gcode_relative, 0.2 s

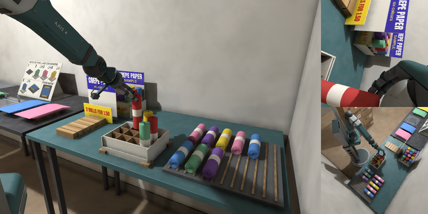R 382 -489 195, -13 -73 -67, 99 -17 0, 33, tips 16 22 124, 21 70 125, 5 70 125. Base. Camera -407 -233 432, 85 -41 -32, -43 -90 0

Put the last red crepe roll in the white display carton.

G91 G1 X-0.1 Y0.1 Z-5.1 A0.0 B0.0 C0.0 S18.2
